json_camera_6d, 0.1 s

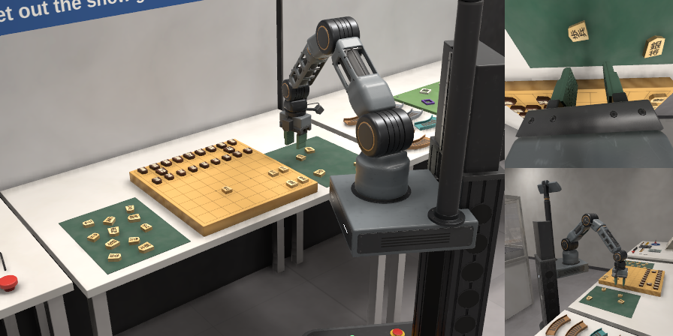R 143 -86 2210, 3 90 43, 71 29 -65, 41. Base. Camera 968, -3 -90 -44
{"arm": {"position": [0.143, -0.086, 2.210], "rotation": [0.708, -0.322, 0.629, 0.706, 0.291, -0.646], "gripper": 0.041}, "base": [0.000, 0.000, 0.000]}

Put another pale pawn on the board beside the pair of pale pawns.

{"arm": {"position": [0.159, -0.078, 2.246], "rotation": [0.672, -0.340, 0.657, 0.740, 0.272, -0.616], "gripper": 0.041}, "base": [0.000, 0.000, 0.000]}
